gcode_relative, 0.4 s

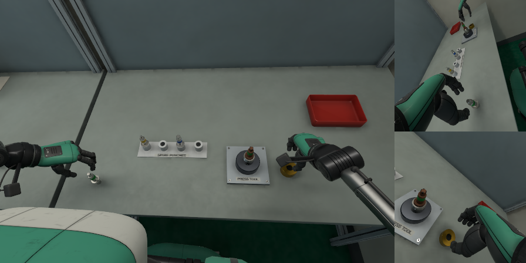R 439 -398 102, 0 0 -100, 100 5 0, 50, tips 15 16 124, 21 81 126, 4 82 126, -12 84 122, -27 86 109. L 349 247 113, 0 0 -100, -56 83 0, 41, tips 15 -19 124, 24 -75 126, 6 -75 125, -10 -40 66, -22 -39 60. Camera 126 -182 725, 53 12 -84, 10 -99 -7

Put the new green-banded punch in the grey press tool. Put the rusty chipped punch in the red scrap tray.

T1 G91 G1 X4.2 Y64.1 Z46.1 A0.0 B0.0 C0.0 S46.9
T1 M100 (thumb) -0.9 -13.5 0.9
T1 M100 (index) 1.4 3.6 0.5
T1 M100 (middle) 0.0 0.2 0.5
T1 M100 (ring) 0.0 -4.8 0.0
T1 M100 (little) -1.1 -4.3 0.1
T2 G91 G1 X-0.3 Y0.1 Z-7.1 A0.0 B0.0 C0.0 S32.7
T2 M100 (thumb) -0.2 -8.1 -1.0
T2 M100 (index) -0.1 3.4 -1.1
T2 M100 (middle) 0.0 4.2 -1.1
T2 M100 (little) 0.8 0.1 -1.0
